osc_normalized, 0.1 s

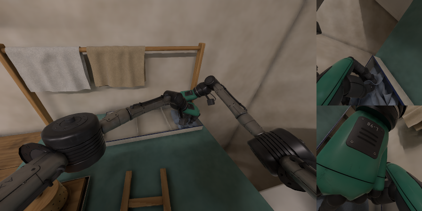R 677 -198 43, 27 6 -96, 15 98 10, 0, tips 14 38 125, 24 48 125, 6 49 125, -10 43 58, -22 41 52. L 595 -224 23, 34 -6 -94, -3 100 -7, 0, tips 13 -40 125, 25 -49 125, 6 -53 125, -10 -43 56, -22 -42 51. Base. Head -6 26. Camera 149 -9 423, 83 -9 -55, -10 -100 1

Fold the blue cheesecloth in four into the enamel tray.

[0.001, 0.006, 0.014, 0.000, 0.000, 0.000, 1.00, 0.000, 0.000, 0.000, 0.000, 0.000, 0.000, 0.000, 0.000, 0.000, 0.000, 0.000, 0.000, 0.000, 0.000, 0.000, -0.006, 0.007, 0.019, 0.000, 0.000, 0.000, 0.99, 0.000, 0.000, 0.000, 0.000, 0.000, 0.000, 0.000, 0.000, 0.000, 0.000, 0.000, 0.000, 0.000, 0.000, 0.000, 0.000, 0.000, 0.000, 0.000, 0.000]
